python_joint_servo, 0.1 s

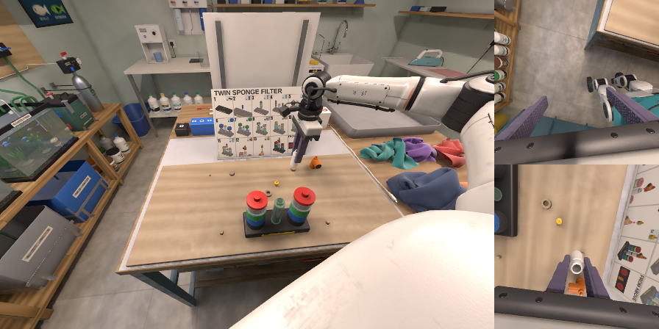R joints 103 68 -109 89 -85 82 -46, 473 -434 955, 1 0 -100, 92 -39 1, 29. L joints 28 101 9 137 -55 106 -129, 231 335 1129, 0 0 -100, 0 -100 0, 128. Torso joints 404. Base. Head -29 44. Camera 142 -40 1377, 63 -34 -70, -48 -88 0
right.servo_j([1.790, 1.179, -1.904, 1.560, -1.491, 1.429, -0.804])
right.gripper.move(0.029)
left.servo_j([0.489, 1.764, 0.156, 2.398, -0.953, 1.856, -2.257])
left.gripper.move(0.128)
torso.move(0.404)
base.move(0.000, 0.000, 0.000)
head.move(-0.501, 0.769)

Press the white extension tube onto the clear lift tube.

right.servo_j([1.867, 1.218, -1.902, 1.741, -1.482, 1.496, -0.664])
right.gripper.move(0.020)
left.servo_j([0.485, 1.769, 0.161, 2.396, -0.950, 1.853, -2.260])
torso.move(0.403)
